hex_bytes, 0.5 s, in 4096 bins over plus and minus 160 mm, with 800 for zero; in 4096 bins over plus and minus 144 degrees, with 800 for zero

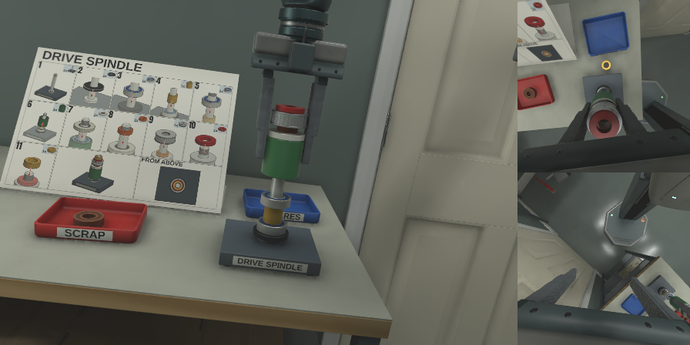R 472 -70 710, 0 100 0, -81 0 -59, 128. L 54 124 600, 0 100 0, 100 0 5, 57. Base. Camera 1173, 3 26 97, 99 -13 0

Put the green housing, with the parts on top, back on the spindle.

7FE805800800800800000800806856800800800A19800800800
